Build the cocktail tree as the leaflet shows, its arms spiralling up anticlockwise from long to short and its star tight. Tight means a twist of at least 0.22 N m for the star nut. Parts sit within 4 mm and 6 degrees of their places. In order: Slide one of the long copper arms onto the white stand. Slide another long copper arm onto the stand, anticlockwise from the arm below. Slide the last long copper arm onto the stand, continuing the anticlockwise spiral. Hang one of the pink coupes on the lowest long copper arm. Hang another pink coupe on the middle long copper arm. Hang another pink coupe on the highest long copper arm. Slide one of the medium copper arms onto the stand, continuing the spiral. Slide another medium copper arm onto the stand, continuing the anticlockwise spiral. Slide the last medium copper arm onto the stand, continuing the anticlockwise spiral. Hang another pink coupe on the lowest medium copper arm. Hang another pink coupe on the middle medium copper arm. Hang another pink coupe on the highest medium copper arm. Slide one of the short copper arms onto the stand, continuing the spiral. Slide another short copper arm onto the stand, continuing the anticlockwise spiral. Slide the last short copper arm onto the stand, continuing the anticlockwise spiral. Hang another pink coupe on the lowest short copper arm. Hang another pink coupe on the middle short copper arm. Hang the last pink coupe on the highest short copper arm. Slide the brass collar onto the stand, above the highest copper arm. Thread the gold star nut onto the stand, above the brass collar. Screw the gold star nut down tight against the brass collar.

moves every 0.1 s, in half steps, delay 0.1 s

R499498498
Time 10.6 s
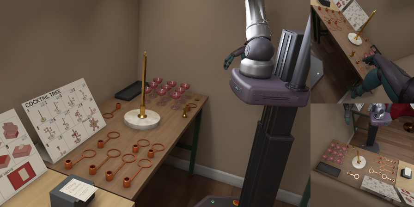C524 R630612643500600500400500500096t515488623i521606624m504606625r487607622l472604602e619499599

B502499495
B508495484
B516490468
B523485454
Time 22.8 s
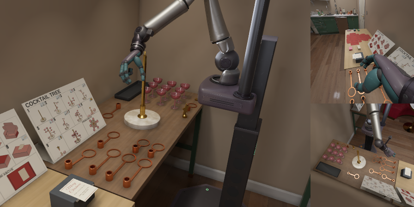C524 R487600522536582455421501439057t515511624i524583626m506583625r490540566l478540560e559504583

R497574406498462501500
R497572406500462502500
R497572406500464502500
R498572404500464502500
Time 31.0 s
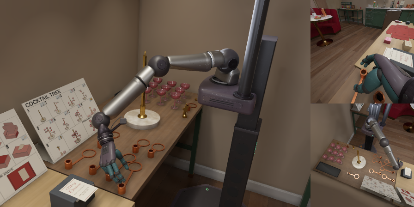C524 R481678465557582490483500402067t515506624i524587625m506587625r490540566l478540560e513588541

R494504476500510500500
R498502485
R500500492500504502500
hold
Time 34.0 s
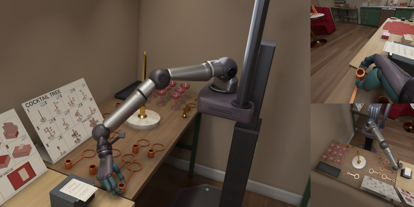C524 R479690460556582487477500403036t515520624i524570625m506570625r490540566l478540560e514601539

Rt500505500i500495500m501495500
Rt500505500i500499500m500499500
Rt500501500i500499500m500499500
Rt501512497i499494498m499494497r500500499l501500499
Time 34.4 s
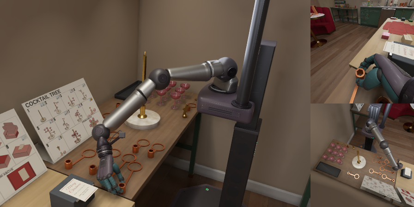C524 R479690460556582487477500403028t515524625i524567626m506567626r490540566l478540560e514601539

Rt502523493i498487496m499488495r500500497l501500497
Rt503532488i498483494m499484493
Rr500500497
Rt503531488i498483494m500484493r500500497l500500498
Rl500500498
Rr500500497l501500498
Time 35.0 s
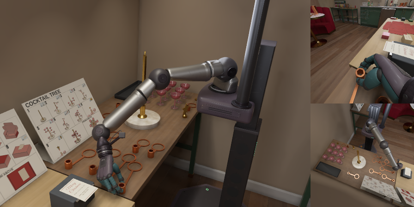C524 R479690460556582487477500403024t515526624i524565625m507565625r490540562l479540556e514601539

Rr500500497l501501498
hold
R502494500r500501497l500500498
R502488500l500500498
R503478503
R503468503500502500500
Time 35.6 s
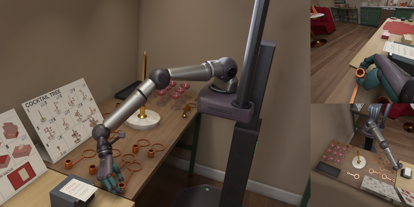C524 R479689460556582487477500403024t515526624i524565625m507565625r490541558l479540553e514600539

R505456505r499501499l500501499
R504442507
R506428510500502500500
R506416510t506532488i498485495r500502499
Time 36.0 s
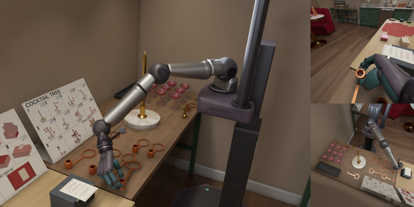C524 R480683461556582486476500403024t513526624i524564625m507565625r490541556l478541551e513593541

R507404514500504498500
R509394521500508498500
R509386531500512500500
R507384539502514500500t508532487
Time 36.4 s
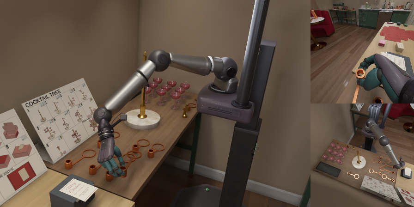C524 R480668463556582485473500404023t513526624i525563625m507565625r490543556l478541551e512579546

R506386547502518500500
R506390555500520498500e534392552
R506394566500524498500
R508398574500528498500
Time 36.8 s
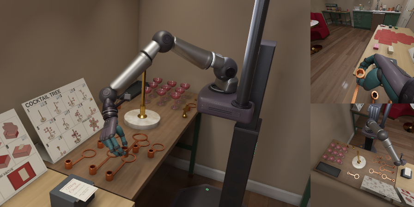C524 R481649470553582479464500407023t514526624i525564625m507565625r490543556l478541551e516559555

R509402579502530500500
R508408583502530500500
R506412582500530500500
R506412580500532498500
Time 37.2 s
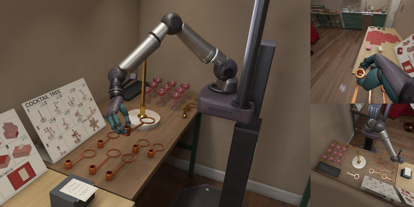C524 R482633482549582471448500414023t514526624i525564625m507565625r490543556l478541551e525541567

R506410580500532498500t508532488
R506410582502532500500
R506410582500532500500
R508412583500532500500
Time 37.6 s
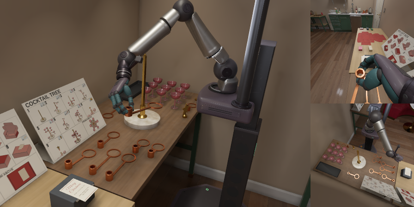C524 R482618496543582462433500426024t516526624i525564625m507564625r490543556l478541551e539527576

R510412583500532498500
R511412585500532498500
R513414586500532498500
R514416588502532499500
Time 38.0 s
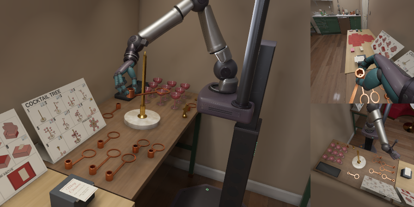C524 R483602511533582453418500442023t516525624i525564625m507564625r490543556l478541551e560514580

R516420591500534498500
R515424595500536500500
R516430599500538500500t505533487m498486494
R517434602500538500500
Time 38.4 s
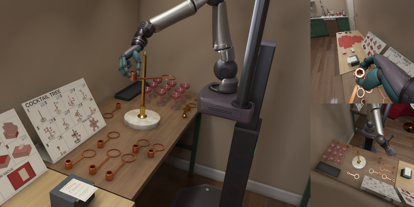C524 R484588526523582447408500460023t517525624i525564625m507564625r490543556l478541551e578509577

R521442604500540498500
R522448607500540498500
R525456612500542498500
R527462612500542500500
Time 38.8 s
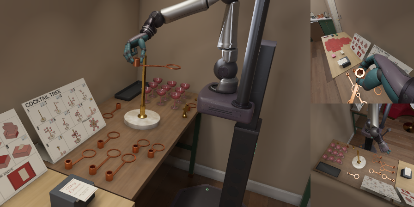C524 R486580542511582444402500480023t516525624i525564625m506564625r490543556l478541551e589507573

R529470611500542500500
R529476611502542499500
R529482611500542498500
R531490611500542498500
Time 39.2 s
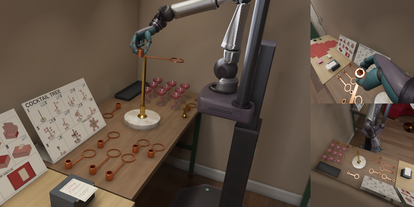C524 R490574560497582443400500505023t516526624i525564625m506564625r490543556l478541551e600507567

R531494611500542500500
R534498610500542500500
R534498610500542500500
R533500612500542498500
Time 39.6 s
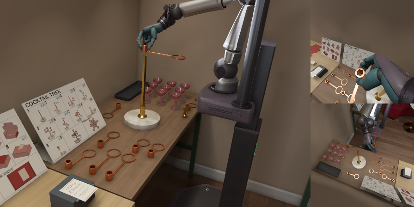C524 R494573579483582445405500530023t516526624i525564625m506564625r490543556l478541551e605508563

R533500612500542498500
R531500611500542498500
R530502609500540498500
R530502601500538500500
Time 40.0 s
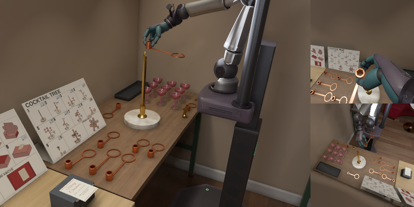C524 R500574600469582452416500555023t516526624i525564625m506564625r490543556l478541551e607508560

R525502589500534500500t504533488i497484495m499486495
R516506574500530500500
R503510559500524498500
R491516543500520498500
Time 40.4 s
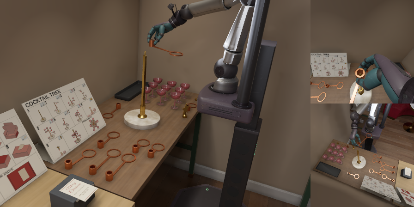C524 R503574614460582458427500569023t515526624i524564625m506564625r490543556l478541551e606508560

R483518527500514500500
R484514514
R488510505500504500500
hold
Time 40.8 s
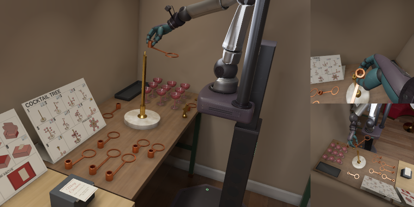C524 R500577620457582462434500576023t515526624i524564625m506564625r490543556l478541551e602507563

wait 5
R502500500
hold
hold
R500498498498502500500
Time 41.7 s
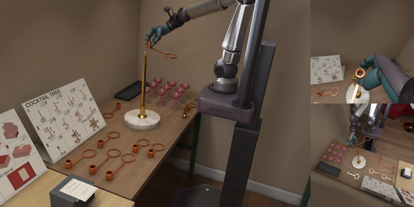C524 R499578620457582463435500576023t515526624i524564625m506564625r490543556l478541551e602507563

R497498495
R494500492497504497500
R490500491497506497500
R486502488497508497500
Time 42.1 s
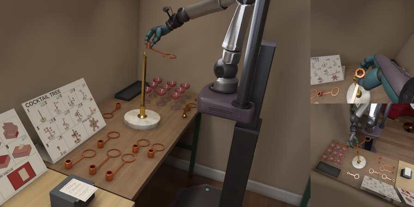C524 R499578619457582463436501577023t515526624i524564625m506564625r490543556l478541551e602507563

R485502488497508497500
R483504485495508495500
R481506487495510495500
R485516488
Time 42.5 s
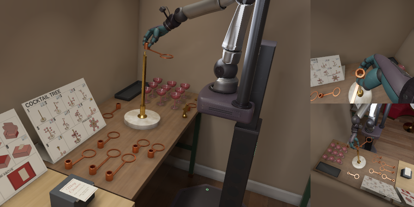C524 R495579617457582463441505580023t515526624i524564625m506564625r490543556l478541551e601507564

R491524494
R499530498498502500500
R502528500
R504522501
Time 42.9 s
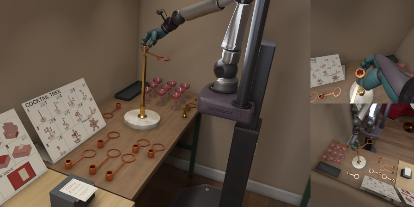C524 R494584616457582463442506581023t515526624i524564625m506565625r490543556l478541551e600507566

R504514501
hold
hold
Rt506533487i497483494
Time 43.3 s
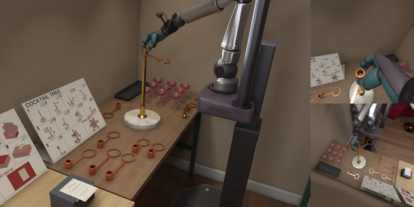C524 R494586616456582463442506581023t515526624i524564625m506565625r490543556l478541551e599507566

hold
hold
R501500502
R501502502
R501506502
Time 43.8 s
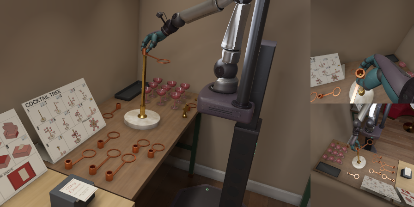C524 R494586616457582463442506581023t515526624i524564625m506564625r490543556l478541551e599507566

R502508500
R504510501
R504512501
R502514500
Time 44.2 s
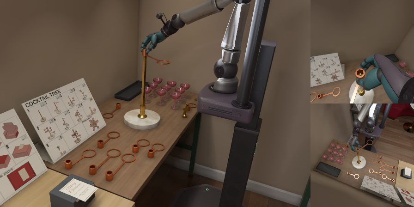C524 R494588616457582463442506581023t515526624i524564625m506564625r490543556l478541551e598507567

R502514500
R502516500
R504518501
R504520501
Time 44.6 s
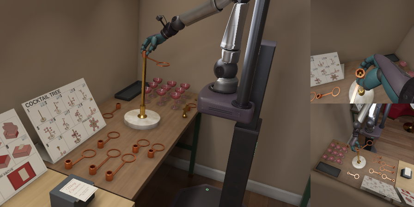C524 R494591616457582463442506581023t515526624i524564625m506564625r490543556l478541551e597507568

R504520501
R502520500
R502520500
R502520500
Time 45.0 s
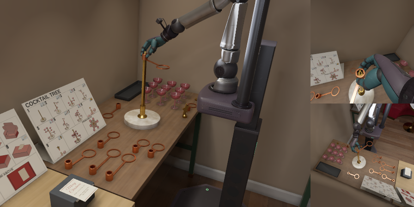C524 R494594616457582463442506581023t515526624i524564625m506564625r490543556l478541551e595507570

R504516501
R504510501
hold
hold
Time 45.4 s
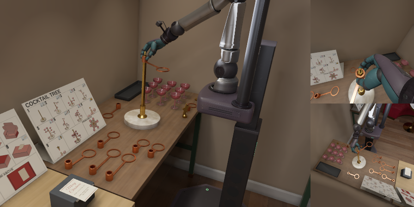C524 R494597616457582463442506581023t515526624i524564625m506564625r490543556l478541551e594507571

hold
hold
R502504500
R502512500e500512500
R502524500e500524500
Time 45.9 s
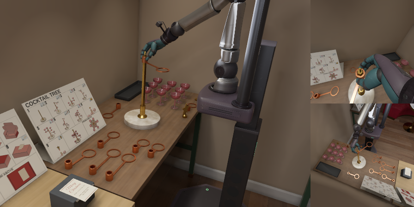C524 R494598616457582463442506581023t515526624i524564625m506564625r490543556l478541551e594507571

R504534501e502538499
R502544500e500546498
R502554500t504533487m500486494e500552502
R502564500e495554505
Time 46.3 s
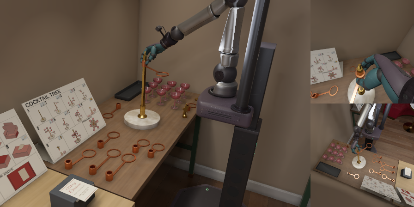C524 R494604616456582463442506581023t515526624i524564625m506564625r490543556l478541551e594512571

R504562501e497554503
R504560501e497554503
R504554501e500554500
R504554501e500554500
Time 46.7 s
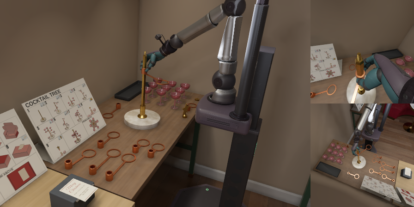C524 R494616616457582463442506581023t514526624i524564625m506565625r490543556l478541551e593523572

R504550501e502554499
R504552501e500554498
R502552500e500554500
R502552500e500554498
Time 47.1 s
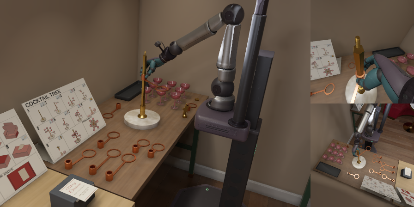C524 R494624616456582463442506581023t515526624i524564625m506565625r490543556l478541551e593530572

R504552501e500554500
R504550501e502552499
R504552501e500552500
R502550500e502552499
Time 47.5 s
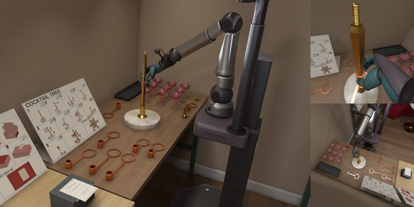C524 R494633616457582463442506581023t514526624i524564625m506565625r490543556l478541551e593539572

R502550500e502554499
R502552500e502554500
R504552501t506533487e500554500
R504554501e500552500
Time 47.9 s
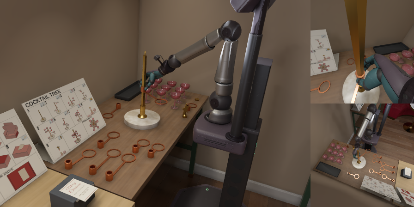C524 R494642616457582463442506581023t514526624i524564625m506565625r490543556l478541551e594549572

R502552500e500552500
R502550500e500552498
R502550500e500552498
R502550500e502552499
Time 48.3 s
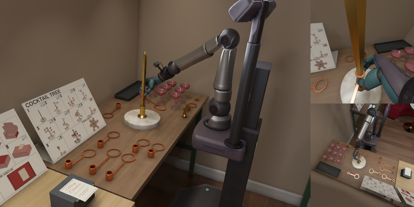C524 R494651616457582463442506581023t515526624i524564625m506564625r490543556l478541551e593558572

R502546500e503554497
R504538501e508554494
R502526500e506540493
R502516500e503524497
